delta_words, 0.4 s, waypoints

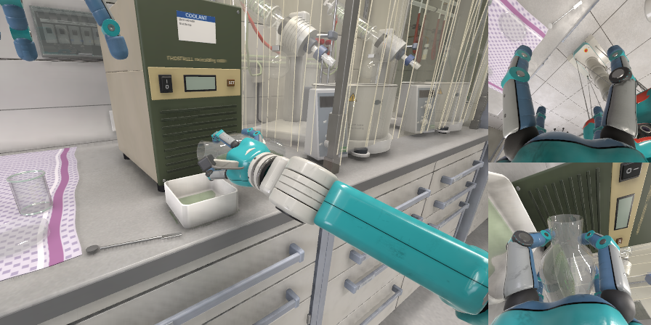R -40 138 462, -54 0 84, 72 -51 47, 82, tips 0 -37 122, 25 0 123, 0 59 123, -67 0 120. L -176 -27 201, 0 100 0, 84 0 54, 126, tips 0 73 123, 73 0 123, 0 -73 123, -73 0 123. Camera 247, 0 33 94, 100 0 0

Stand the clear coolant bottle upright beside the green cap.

R up 7 tipnear 1 tipleft 2 close 15t500521493i458500474m500451490r556500492 L right 0
